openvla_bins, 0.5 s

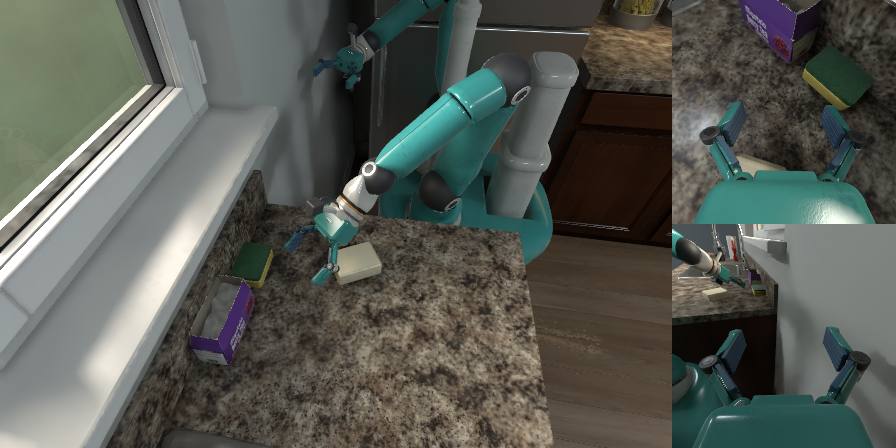R -16 -407 1134, -51 67 -54, -86 -43 28, 96. L -70 84 812, -64 75 14, -57 -59 58, 94. Camera 688, -3 -69 -72

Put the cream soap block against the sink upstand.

128 128 128 128 128 128 255 151 114 119 128 139 149 249
